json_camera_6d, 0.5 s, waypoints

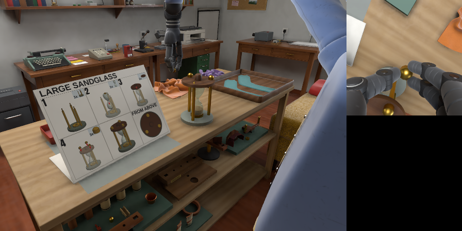R -1 -227 1088, 0 90 44, 37 -41 83, 11, tips 0 -18 176, 15 15 178, -15 16 177. Base. Camera 493, -1 -90 -44
{"arm": {"position": [-0.001, -0.227, 1.088], "rotation": [-0.928, -0.163, 0.335, 0.373, -0.408, 0.833], "gripper": 0.011, "thumb": [0.000, -0.018, 0.176], "index": [0.015, 0.015, 0.178], "middle": [-0.015, 0.016, 0.177]}, "base": [0.000, 0.000, 0.000]}

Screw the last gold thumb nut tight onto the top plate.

{"arm": {"position": [0.038, -0.235, 1.006], "rotation": [-1.000, 0.013, -0.011, -0.015, -0.435, 0.900], "gripper": 0.000, "thumb": [0.000, -0.006, 0.172], "index": [0.015, 0.007, 0.175], "middle": [-0.015, 0.008, 0.175]}, "base": [0.000, 0.000, 0.000]}
